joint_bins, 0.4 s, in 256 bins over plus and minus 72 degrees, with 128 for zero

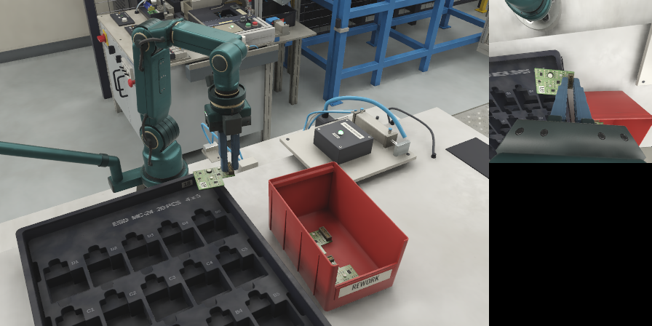R joints -34 -4 96 0 87 45, 192 81 114, 0 1 -100, 20 98 1, 10. Camera 893 -258 712, -70 37 -61, 47 88 0

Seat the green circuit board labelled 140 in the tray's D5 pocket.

141 131 125 128 128 67 20
